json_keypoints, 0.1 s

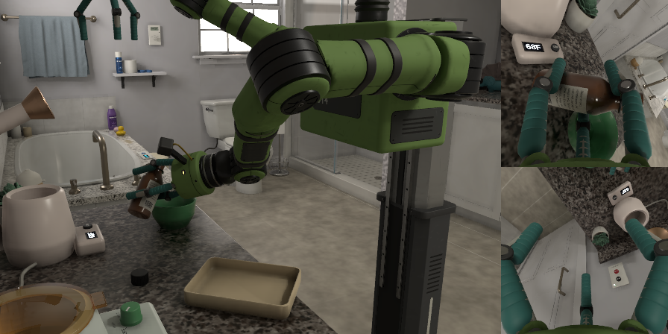R 503 -241 385, 0 0 -100, 0 100 0, 102. L 492 -127 105, 73 -62 -29, -6 -47 88, 55. Camera 671 736 377, -42 -87 -26, -90 44 -1
{"right": {"points": [502.7, -240.9, 504.6, 502.7, -301.9, 384.7, 502.7, -179.9, 384.6]}, "left": {"points": [404.5, -52.1, 139.0, 489.6, -144.6, 137.7, 494.1, -109.1, 71.8]}}

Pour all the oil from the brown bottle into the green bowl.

{"right": {"points": [502.6, -240.9, 504.7, 502.6, -301.9, 384.7, 502.6, -179.9, 384.7]}, "left": {"points": [404.5, -53.0, 137.6, 489.1, -144.8, 134.7, 496.4, -109.7, 74.8]}}
